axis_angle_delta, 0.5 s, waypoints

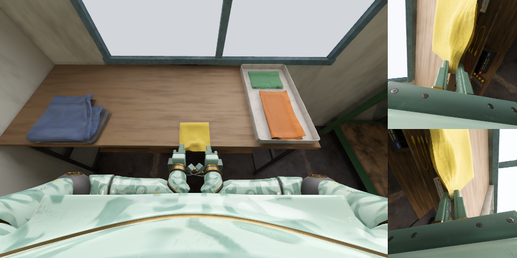R 363 -66 789, 88 1 -47, 47 0 88, 8. L 366 55 792, 88 -2 -47, -47 0 -88, 16. Base. Head 0 60. Camera 116 0 1408, 50 0 -87, 0 -100 0

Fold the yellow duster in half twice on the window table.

right position: -0.3 -0.1 -0.1; rotation: -0.22 -0.97 -0.05 0.2; gripper: 0.0
left position: -0.5 0.0 -0.1; rotation: 0.05 -1.00 0.06 0.2; gripper: 0.6
